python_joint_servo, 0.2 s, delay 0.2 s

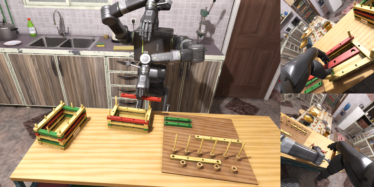R joints 129 7 -71 87 -90 109 -100, 368 48 502, 0 0 -100, 100 0 0, 96, tips 15 -12 123, 21 106 124, 4 106 125, -13 107 122, -28 104 102. L joints 99 21 -101 100 59 -79 90, 515 32 172, 0 -1 -100, -99 -10 0, 18, tips 15 -29 124, 24 -61 126, 6 -62 125, -10 -43 56, -22 -41 51. Torso joints 350. Base. Camera 1446 273 806, -82 -21 -54, -26 97 2
right.servo_j([2.246, 0.129, -1.243, 1.524, -1.562, 1.900, -1.741])
right.gripper.move(0.096)
right.move_thumb(0.015, -0.012, 0.123)
right.move_index(0.021, 0.106, 0.124)
right.move_middle(0.004, 0.106, 0.125)
right.move_ring(-0.013, 0.107, 0.122)
right.move_little(-0.028, 0.104, 0.102)
left.servo_j([1.722, 0.373, -1.754, 1.740, 1.027, -1.372, 1.569])
left.gripper.move(0.018)
left.move_thumb(0.015, -0.029, 0.124)
left.move_index(0.024, -0.061, 0.126)
left.move_middle(0.006, -0.062, 0.125)
left.move_ring(-0.010, -0.043, 0.056)
left.move_little(-0.022, -0.041, 0.051)
torso.move(0.350)
base.move(0.000, 0.000, 0.000)

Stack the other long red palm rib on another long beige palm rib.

right.servo_j([2.248, 0.127, -1.242, 1.521, -1.562, 1.900, -1.742])
left.servo_j([1.692, 0.226, -1.736, 1.679, 1.014, -1.425, 1.640])
left.gripper.move(0.003)
left.move_thumb(0.016, -0.041, 0.121)
left.move_index(0.023, -0.055, 0.124)
left.move_middle(0.006, -0.058, 0.123)
left.move_ring(-0.010, -0.044, 0.055)
